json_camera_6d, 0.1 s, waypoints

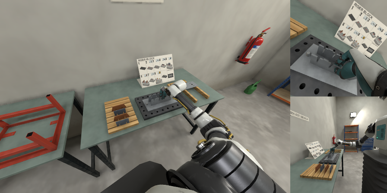R 143 8 823, -15 73 67, -32 -68 66, 0, tips 15 37 124, 24 50 125, 7 52 125, -10 40 60, -21 40 54. Base. Head -32 42. Camera 636, 1 -73 -68
{"arm": {"position": [0.143, 0.008, 0.823], "rotation": [-0.934, 0.116, -0.338, -0.324, -0.676, 0.662], "gripper": 0.000, "thumb": [0.015, 0.037, 0.124], "index": [0.024, 0.050, 0.125], "middle": [0.007, 0.052, 0.125], "ring": [-0.010, 0.040, 0.060], "little": [-0.021, 0.040, 0.054]}, "base": [0.000, 0.000, 0.000], "head": [-0.558, 0.732]}

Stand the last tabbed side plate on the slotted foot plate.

{"arm": {"position": [0.143, 0.007, 0.823], "rotation": [-0.934, 0.117, -0.338, -0.324, -0.675, 0.663], "gripper": 0.002, "thumb": [0.015, 0.034, 0.124], "index": [0.024, 0.053, 0.125], "middle": [0.007, 0.054, 0.125], "ring": [-0.010, 0.040, 0.059], "little": [-0.020, 0.040, 0.054]}, "base": [0.000, 0.000, 0.000], "head": [-0.542, 0.732]}
